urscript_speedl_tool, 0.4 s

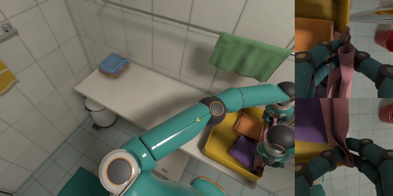R 447 670 204, 34 94 3, 81 -28 -51, 0, tips 0 -6 144, 12 8 145, -12 8 145. L 560 683 383, 35 94 3, 81 -28 -51, 0, tips 0 10 146, 12 -6 148, -12 -6 147. Base. Camera 1667, -2 79 61, 100 2 0

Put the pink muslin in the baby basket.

speedl(in_tool([-0.019, -0.064, 0.077, -0.28, 0.00, -0.06]), a=5) # right
rq_move(255) # right
set_thumb([0.000, 0.000, 0.000]) # right
set_index([0.000, 0.000, 0.000]) # right
set_middle([0.000, 0.000, 0.000]) # right
speedl(in_tool([-0.014, -0.056, 0.071, -0.29, 0.01, -0.06]), a=5) # left
rq_move(255) # left
set_thumb([0.000, 0.000, 0.000]) # left
set_index([0.000, 0.000, 0.000]) # left
set_middle([0.000, 0.000, 0.000]) # left
set_base([0.000, 0.000, 0.000])
